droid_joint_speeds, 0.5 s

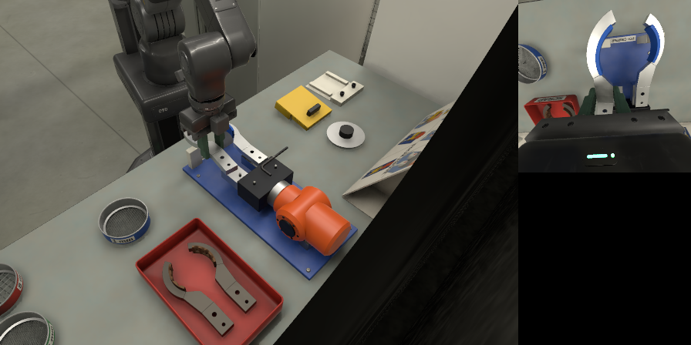R joints 0 33 93 0 54 -13, 518 -64 132, 0 -1 -100, -24 97 -1, 30. Torso joints 436. Base. Camera 1059 -277 723, -55 34 -76, 51 86 2

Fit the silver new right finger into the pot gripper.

[-0.08, 0.09, 0.08, 0.00, -0.16, -0.18, 0.80, 0.000, 0.000, 0.000, 0.000]
